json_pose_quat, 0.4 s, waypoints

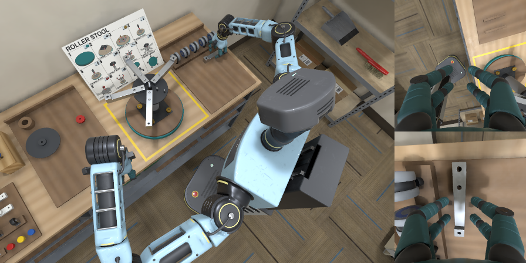R 462 -563 833, 11 -4 -99, -93 34 -11, 37, tips 18 -27 131, 19 26 131, -19 26 131, -19 -27 131. L 396 268 1127, 0 -1 -100, 80 -60 0, 26, tips 18 21 131, 19 -21 131, -19 -21 131, -19 21 131. Base. Camera 177 303 1861, 11 -34 -93, -86 -51 9
{"right": {"position": [0.462, -0.563, 0.833], "rotation": [0.033, -0.572, 0.818, -0.047], "gripper": 0.037, "thumb": [0.018, -0.027, 0.131], "index": [0.019, 0.026, 0.131], "middle": [-0.019, 0.026, 0.131], "ring": [-0.019, -0.027, 0.131]}, "left": {"position": [0.396, 0.268, 1.127], "rotation": [0.003, 0.895, 0.447, -0.001], "gripper": 0.026, "thumb": [0.018, 0.021, 0.131], "index": [0.019, -0.021, 0.131], "middle": [-0.019, -0.021, 0.131], "ring": [-0.019, 0.021, 0.131]}, "base": [0.000, 0.000, 0.000]}

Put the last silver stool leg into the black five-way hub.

{"right": {"position": [0.466, -0.564, 0.840], "rotation": [0.000, -0.573, 0.820, 0.000], "gripper": 0.039, "thumb": [0.018, -0.028, 0.131], "index": [0.019, 0.027, 0.131], "middle": [-0.019, 0.027, 0.131], "ring": [-0.019, -0.028, 0.131]}, "left": {"position": [0.397, 0.268, 1.127], "rotation": [0.003, 0.895, 0.447, -0.002], "index": [0.019, -0.021, 0.130], "middle": [-0.019, -0.021, 0.130], "ring": [-0.019, 0.020, 0.130]}}
